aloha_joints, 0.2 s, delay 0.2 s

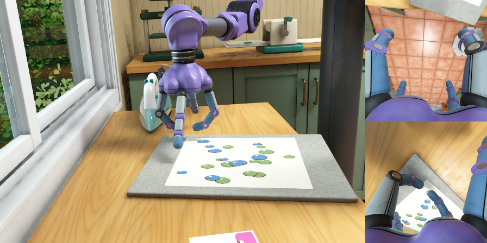R joints 41 4 53 145 115 31, 708 -305 37, 0 0 -100, -31 95 0, 24, tips 0 -22 163, 145 0 158, 0 22 162, -145 0 158. L joints 53 -4 62 64 -155 145, 731 219 245, 0 0 -100, -22 -97 0, 195, tips 0 110 179, 110 0 179, 0 -110 179, -110 0 179. Camera 1520 124 339, -84 -46 -29, -46 89 -6
[0.928, -0.068, 1.090, 1.110, -2.709, 2.537, 1.00, 0.000, 0.110, 0.179, 0.110, 0.000, 0.179, 0.000, -0.110, 0.179, -0.110, 0.000, 0.179, 0.717, 0.073, 0.925, 2.528, 2.016, 0.545, 0.12, 0.000, -0.022, 0.163, 0.145, 0.000, 0.158, 0.000, 0.022, 0.162, -0.145, 0.000, 0.158]

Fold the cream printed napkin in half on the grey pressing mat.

[0.928, -0.068, 1.089, 1.110, -2.709, 2.536, 1.00, 0.000, 0.110, 0.179, 0.110, 0.000, 0.179, 0.000, -0.110, 0.179, -0.110, 0.000, 0.179, 0.720, 0.071, 0.889, 2.552, 1.965, 0.571, 0.12, 0.000, -0.021, 0.163, 0.147, 0.000, 0.157, 0.000, 0.022, 0.163, -0.147, 0.000, 0.157]
